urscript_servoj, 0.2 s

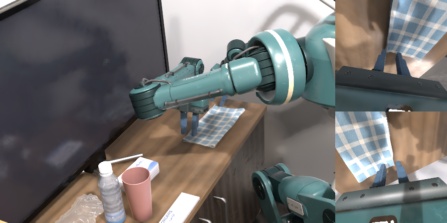R joints 64 -16 -77 53 49 -70 113, 506 199 541, 27 26 -93, 66 65 37, 26. L joints 55 65 -72 109 71 -96 -2, 368 351 535, -16 18 -97, -72 -70 -1, 26. Torso joints 91. Camera -954 711 1421, 84 -19 -51, -28 -95 -11
servoj([1.1152, -0.2861, -1.3366, 0.9264, 0.8572, -1.2270, 1.9786]) # right
rq_move(195) # right
servoj([0.9621, 1.1382, -1.2570, 1.9105, 1.2373, -1.6692, -0.0403]) # left
rq_move(195) # left
set_torso([0.091])

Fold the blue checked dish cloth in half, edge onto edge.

servoj([1.1358, -0.2416, -1.3137, 1.0833, 0.8694, -1.3484, 2.0490]) # right
servoj([0.9867, 1.1615, -1.2237, 1.9452, 1.2817, -1.7085, 0.0226]) # left
